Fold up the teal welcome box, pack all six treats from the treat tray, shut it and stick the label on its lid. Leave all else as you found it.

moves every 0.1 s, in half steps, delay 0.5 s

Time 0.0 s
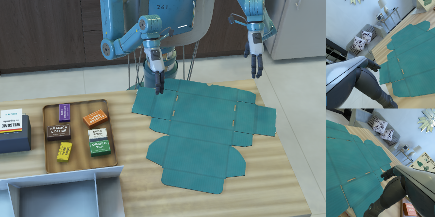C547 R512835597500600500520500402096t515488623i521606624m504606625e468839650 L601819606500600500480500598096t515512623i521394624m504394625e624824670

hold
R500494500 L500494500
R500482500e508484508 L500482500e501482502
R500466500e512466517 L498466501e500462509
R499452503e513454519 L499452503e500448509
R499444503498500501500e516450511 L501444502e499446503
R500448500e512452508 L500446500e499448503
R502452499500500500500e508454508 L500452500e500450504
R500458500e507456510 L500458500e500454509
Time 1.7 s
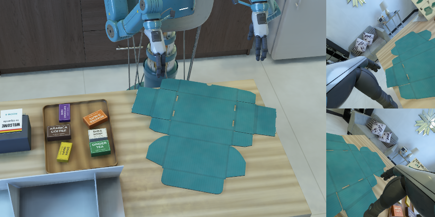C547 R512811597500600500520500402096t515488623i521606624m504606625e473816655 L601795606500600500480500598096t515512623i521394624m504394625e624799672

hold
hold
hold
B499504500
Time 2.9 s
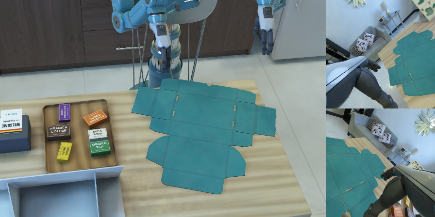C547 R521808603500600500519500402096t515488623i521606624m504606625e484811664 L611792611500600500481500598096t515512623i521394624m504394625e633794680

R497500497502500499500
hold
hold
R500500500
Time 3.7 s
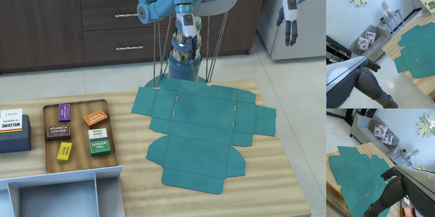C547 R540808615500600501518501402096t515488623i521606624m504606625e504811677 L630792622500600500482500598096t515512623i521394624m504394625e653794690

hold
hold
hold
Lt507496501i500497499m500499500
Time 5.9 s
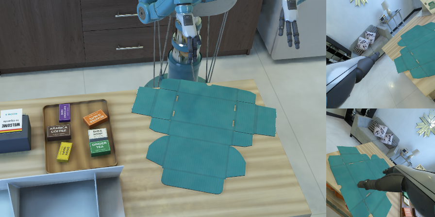C547 R540808615500600500518500402065t579556603i525631610m504639615e504811677 L630792622500600500482500598028t556396575i526360601m504346602e653794690

R455550478499496494500e410510509 L488558499499508507500e519512544
R434568470500494489500e373506514 L483586496498512510500i501497496
R428570466501492487500t501500500i500500499e381500522 L481594497499514512500
R430568465501492487500i500500499e409498531 L479594498499514512500
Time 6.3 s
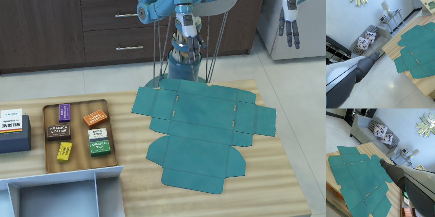C547 R540808615500600500518500402031t559602575i527643598m504654602e504811677 L630792622500600500482500598028t556396574i526360601m504346602e653794690

R433566466499494487500e433498536 L476592495497514512500
R435566465499494487500i500501499 L473590494497514512500
R435568465499494487500t498500500i500504495 L473590494498514510500
R435570465499494487500 L473592494498514510500
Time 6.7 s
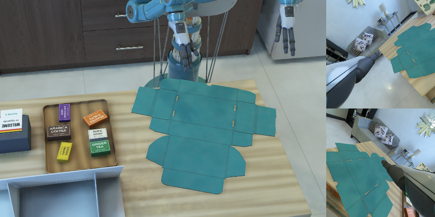C547 R531818611505600500521499402029t556604574i526641600m504654602e483812679 L627805622495600500489500599028t556396574i526360601m504346602e655798701

R435572467497494488500 L474594496497514512500
R434572468497494488500i501503496 L474594496497512512500
R432572469500494489500 L477594497499512512500
R448552475499496492500 L484570498499510507500
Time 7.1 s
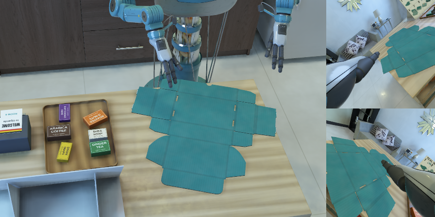C547 R516834602515599501526497404028t556604574i526640602m504654602e470811685 L621826621486599500501500600028t556396574i527360601m504346602e652804710

R475524487t500501500 L494532501497504503500
hold
L503500501
hold
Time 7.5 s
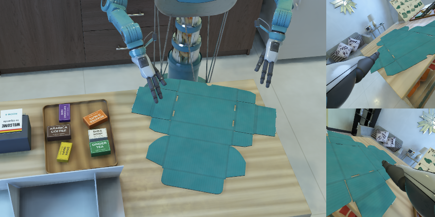C547 R502849596523597501531494405028t555604574i526640601m504654602e463809686 L615846620477597500510502599028t556396574i527360601m504346602e648807713

Rt501499500
L500500500
R500516500t500499500 L500516500
R499542498i500503496 L501542497
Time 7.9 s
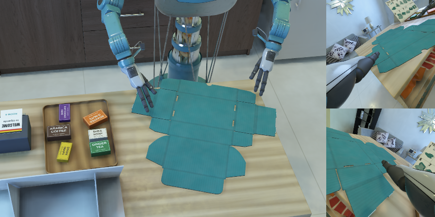C547 R499852594525597500531492405028t555604574i527640601m504654602e462808686 L615850620476597500512504599028t556396574i527360601m504346602e647807714

R500554500 L501554497
R501548502t499501500 L500548500
R504532505 L496530500500500500500
R510514507 L490514498
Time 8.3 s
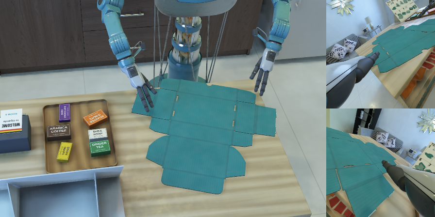C547 R499853594525597500531492405028t556604574i527640601m504654602e462808686 L615851620476597500512503599028t556396574i527360601m504346602e647808714

R509502516503498501500t501500500 L493502490
R502494530510498502500t501500500m501499501 L502498484
R499486546516496506500 L510494474506500499500
R498478566521492508500m501498502 L514490463513502499500
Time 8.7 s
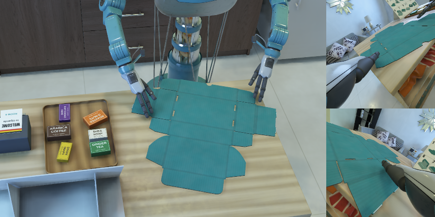C547 R499862594525597501531493405028t555604574i526640601m504654602e464809686 L615860620476597500512503599028t556396574i527360601m504346602e644809714

R501476578526490508500t501500500m500498502 L516488456514502498500
R503474582526490508500m500498502 L514490457510500498500m501501500
R505476581526490508500t501499500m500498502 L509496457
R510478578526488508500e485496515 L503504457496498502500m500501501
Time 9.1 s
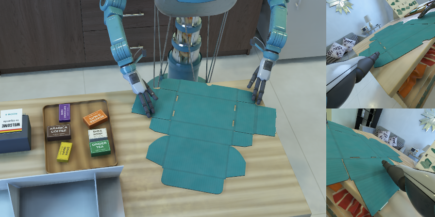C547 R500862599524597504532496405029t556604574i526640601m504655600e463809689 L614861617476597500512503599028t556396574i527360601m504346602e644808710

R517480578526488510500t499500500m500498502 L497512458489498500500m500501502
R523480577526486510500 L492516458483496501500
R523484573524486509500m501498503 L488522457477494502500m500501501
R519492564521486508500m501499502 L483528455471494504500
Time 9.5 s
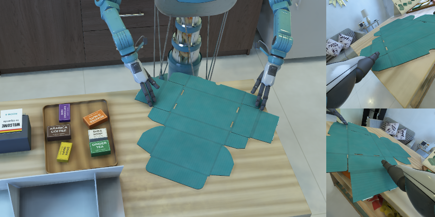C547 R500856618516596524539516409028t557604574i526640601m504653602e457807695 L617859608477597508513494599028t556396574i527360601m505347602e643805698

R518502560518486505500m501498503 L483528455473496503500i500497496
R517508563510484502500 L485522456477496502500
R522506565504484500500m500498502 L485514461486498502500i500497496m499501501
R531504570503486501500i500503496 L480506465i500497496
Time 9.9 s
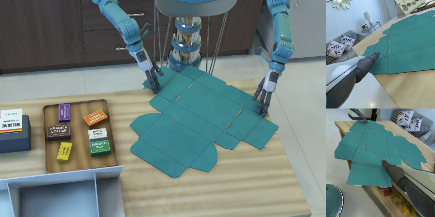C547 R503852633507592539544532416028t556604574i526640601m504653602e455807697 L616861599476597499511504599028t556396574i527360601m505347602e638805694

R541504567502486499500i500503496m500501498 L473500468500502500500i500497496m499501502
R548504564502484499500i500503495m500502498 L467498471502504499500
R553502562500482500500 L468500472501504497500
R555500561500480500500 L467502475500504500500m501501501
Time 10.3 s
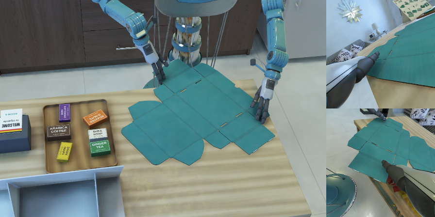C547 R507852646500588547551540424028t556604574i527641600m504652604e453806701 L613866589474594480507522597028t556396574i527359601m505347601e632805689

R549500551500482500500m501500499 L470504481500504500500m501500500
R537500534502488499500m501501499 L477502488
R522500516502492499500m501500500 L487502495
R510500507i500500499m501500500
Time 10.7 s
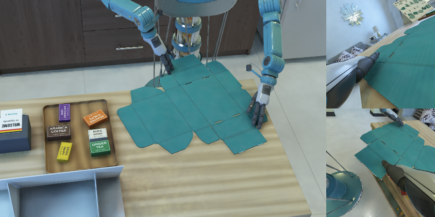C547 R515853660495588547559541431029t556604574i526641600m504653602e456808707 L607866583473594480509523597028t556396574i526359600m503346602e627802681

Rm501500500 L498500501i501497496
Ri500499500
Ri501503496
R493504499497500499500 L500492500500502500500
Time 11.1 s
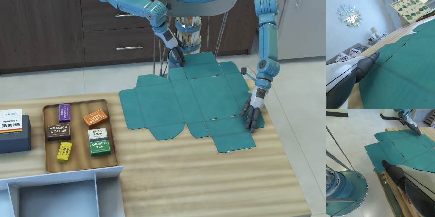C547 R524853669489588547566541437029t556604574i526642599m504654601e459810708 L602867579473594480511523597029t556396574i526359600m504346601e623799677

R468516501485496491500i501504494e461474535 L495454504500506500500i500500499
R445528500475490483500m500499500e430452555 L491424515499512498500m500501501
R447538493466484478500i500504495 L481436541495528493500i500500499
R460544485461482476500i500503496 L472468565490544491500i500496495
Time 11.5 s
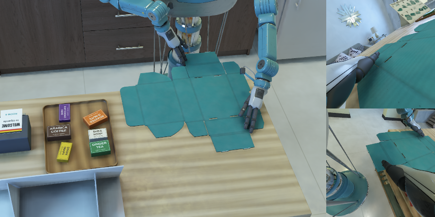C547 R525853670489588547567541438028t556604574i526639602m504654602e459810708 L601867579473594480511523597029t556396574i527359600m504346601e623799677

R465546480457482473500 L463492575490554491500
R466548482457484471500i500503496 L460500579490554491500
R469550483457486471500 L461502576490554491500
R478550484459488470500 L467504574490552493500
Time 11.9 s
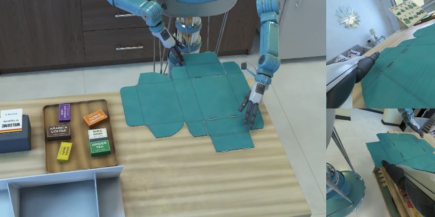C547 R518857669495593535573528437028t556604574i527641600m505653602e448802716 L600856582473594481517524596027t555396574i526361602m504347602e630803684

R486540482467496475500 L474506560493542494500
R480534480478506484500 L479506542494530496500
R482528484484508488500 L482504534497524497500
R488524488483506486500 L484504533497524497500
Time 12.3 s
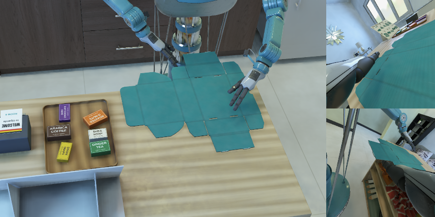C547 R511869664514599503583490446029t556604574i527641600m505653602e437791718 L591854599474595484556529578028t555396574i526360601m504347602e638804692

R495528489480508480500 L485518535496526495500
R500538485476514471500 L484548538494528496500
R505546481473518464500 L486556532497524497500
R508548474473520464500 L492534517
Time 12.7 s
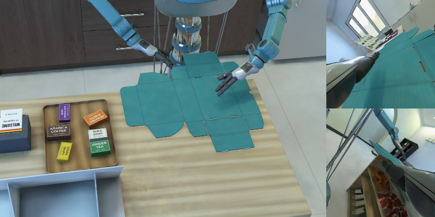C547 R508876659527595484580469449029t556604574i527642599m505653602e431785698 L587855610474595486574530560028t555396574i526359601m504347602e641805695

R515544465477520468500
R530528450484514479500 L500500500500500500500
R541514434488508488500
R545506423493504494500
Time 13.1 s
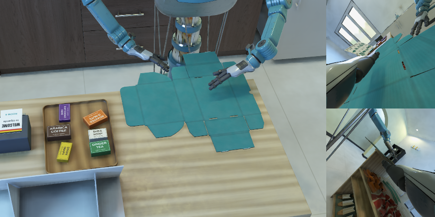C547 R507882656540586468570449449029t556604574i527642599m505653602e439794695 L584862617474596487584529545028t555396574i526359601m504347602e639806696

R542504431
R525502458500500500500
hold
hold
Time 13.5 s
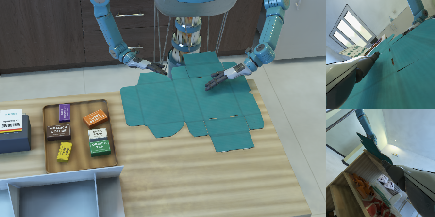C547 R513889647552571452551429452029t556604574i527642599m505653602e456807693 L583864618474596487586529543028t555396574i526359601m504347602e639806696

hold
hold
R501500502 L503514501
R504498500500502500500 L503528501
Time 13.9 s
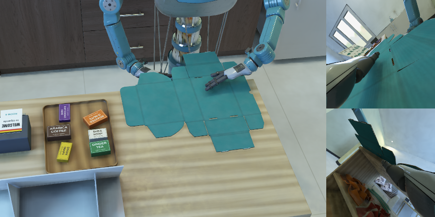C547 R520890635553568450550427453029t556604574i527642599m505653602e463810689 L583864618474596487586529543028t555396574i526359601m504347602e639806696

R511490486 L501532502
R518480472 L500526500
R517472473 L501524502
R512468482 L501526502501502497500i500499498m500501501
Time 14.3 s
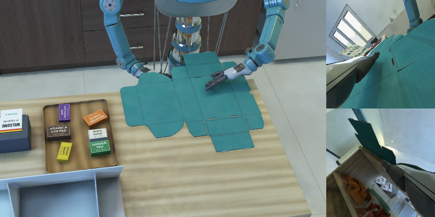C547 R520890636553569450550427453029t556604574i527642599m505653602e463809689 L583865618474596487586529543028t555396574i526359601m504347602e639806696

R502464490500498500500 L499522503i500503503
R498460495501494502500 L499518503i500501500
R499458487501490502500 Li500504503m500504505
R503460477501486502500e469468465 Li501502500m500505506
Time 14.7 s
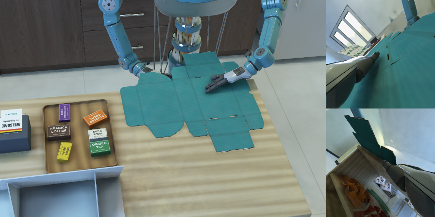C547 R523886632552569449549427452029t556604574i527642599m505653602e461808688 L583869618472595486585531542031t555396574i527356597m505345600e636807696

R507462466503482503500m499504497e478468455 Li501504503
R513462459504482505500i500503496m499505496e482468453 Li502503502m501506507
R515458459506482508500 Li502503501
R518454461510482513500i501505493m500503496 Li502504503
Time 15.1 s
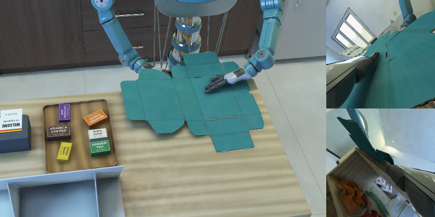C547 R523878630553570452552429453027t556604574i527642599m505650605e452804687 L583870617471594486585533541032t555396574i526355595m504344598e635807695

R521454464511482515500i501506491m501505494 Li502505505m502510512
R526454469511484515500i501507490 Li502505507m503512514
R530458483509490516500i502509488m502505494 Li503506508m504513515
R531462497509496516500i502509487m502505494 Li503506508m504514515
